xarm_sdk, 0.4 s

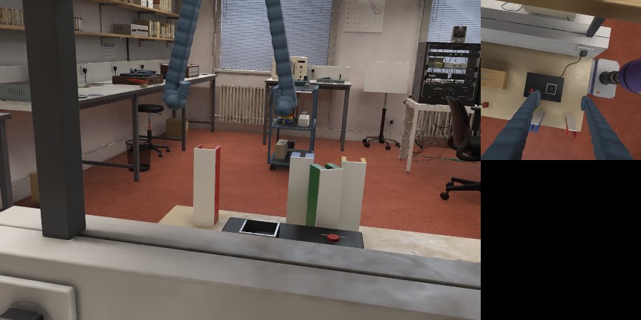R 209 -639 1143, 0 0 -100, -4 100 0, 148. Camera -451 -796 1223, 95 19 -25, 21 -98 4
arm.set_servo_cartesian([208.8, -639.5, 1142.9, 179.9, -0.1, -177.7])
arm.set_gripper_position(662)

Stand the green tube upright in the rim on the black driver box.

arm.set_servo_cartesian([250.5, -695.4, 1128.7, 180.2, -0.2, -166.5])
arm.set_gripper_position(405)
